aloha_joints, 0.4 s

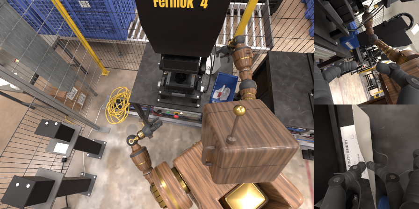R joints 44 49 50 -131 87 -71, 632 -667 120, 38 9 -92, -66 -67 -34, 0, tips 0 -10 146, 23 91 138, 0 7 149, -23 91 137. L joints -1 12 114 108 -86 85, 406 58 194, -6 -99 10, -45 11 89, 33, tips 0 26 129, 23 -102 129, 0 -25 131, -23 -102 129. Torso joints 832. Camera 102 169 1161, 40 -14 -90, -54 -83 -11
[-0.025, 0.214, 1.985, 1.880, -1.508, 1.475, 0.26, 0.000, 0.026, 0.129, 0.023, -0.102, 0.129, 0.000, -0.025, 0.131, -0.023, -0.102, 0.129, 0.774, 0.853, 0.881, -2.282, 1.511, -1.245, 0.00, 0.000, -0.010, 0.146, 0.023, 0.091, 0.138, 0.000, 0.007, 0.149, -0.023, 0.091, 0.137, 0.832]

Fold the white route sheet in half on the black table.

[-0.024, 0.214, 1.984, 1.881, -1.508, 1.475, 0.26, 0.000, 0.026, 0.129, 0.023, -0.103, 0.129, 0.000, -0.024, 0.130, -0.023, -0.102, 0.130, 0.778, 0.844, 0.880, -2.289, 1.504, -1.238, 0.00, 0.000, -0.001, 0.143, 0.023, 0.091, 0.138, 0.000, -0.006, 0.143, -0.023, 0.090, 0.139, 0.832]
